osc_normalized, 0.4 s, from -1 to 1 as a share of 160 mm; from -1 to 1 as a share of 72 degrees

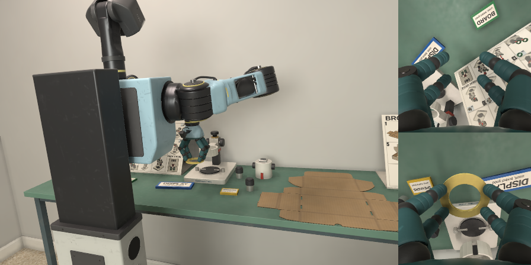R 371 -102 935, 0 0 -100, 12 99 0, 46, tips 19 -30 130, 19 32 131, -19 31 131, -19 -31 131. L 440 196 1030, 0 0 -100, 63 78 0, 39, tips 19 27 131, 19 -28 131, -19 -28 131, -19 27 131. Base. Camera -652 -505 1262, 92 34 -20, 33 -94 -7

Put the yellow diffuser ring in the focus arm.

[0.496, 0.013, 0.170, 0.000, -0.004, 0.039, 0.44, 0.000, 0.000, 0.000, 0.000, 0.000, 0.000, 0.000, 0.000, 0.000, 0.000, 0.000, 0.000, 0.002, 0.001, 0.002, 0.000, 0.000, 0.000, 0.31, 0.000, 0.000, 0.000, 0.000, 0.000, 0.000, 0.000, 0.000, 0.000, 0.000, 0.000, 0.000, 0.000, 0.000, 0.000]
